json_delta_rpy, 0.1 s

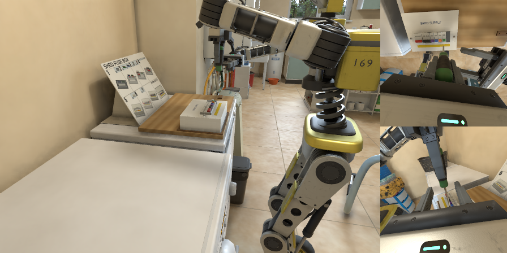R 400 -119 1095, 11 99 -7, 99 -11 0, 53. L 405 -70 1124, 0 0 -100, -11 -99 0, 29. Base. Camera 100 948 1277, 36 -85 -39, -92 -39 -1

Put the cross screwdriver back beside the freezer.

{"right": {"position": {"x": 0.7, "y": 8.7, "z": -0.3}}, "left": {"grip": 0.17}}
